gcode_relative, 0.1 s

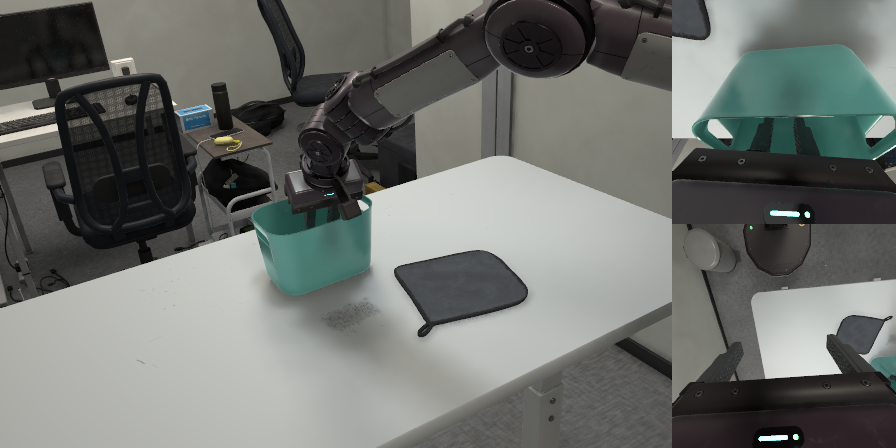R 376 20 352, 0 0 -100, 0 100 0, 110. L 710 466 86, 47 -8 -88, 17 99 0, 26. Camera -121 830 536, 81 -38 -45, -47 -88 -9

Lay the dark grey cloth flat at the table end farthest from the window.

T1 G91 G1 X0.4 Y0.0 Z-0.1
T2 G91 G1 X-3.4 Y0.0 Z16.5 A-0.1 B-0.2 C0.0 S25.8
